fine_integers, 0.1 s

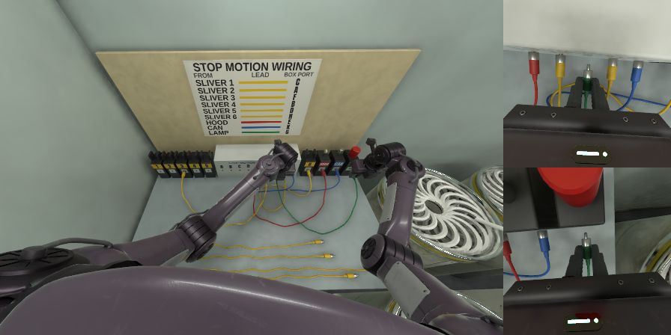R 637 -362 66, 25 5 -97, 19 -98 0, 13. L 567 -22 69, 26 5 -96, 19 -98 0, 13. Base. Head 10 52. Camera 131 11 680, 60 11 -79, 17 -98 0
63705,-36203,6581,-30775,-2964,-4030,1314,56705,-2159,6909,-30756,-2923,-4144,1317,0,0,0,1754,9062

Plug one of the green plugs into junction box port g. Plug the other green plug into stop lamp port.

63696,-36041,6630,-30776,-2963,-4030,13,56673,-1990,6920,-30756,-2927,-4147,5,3,-2,0,1750,9063
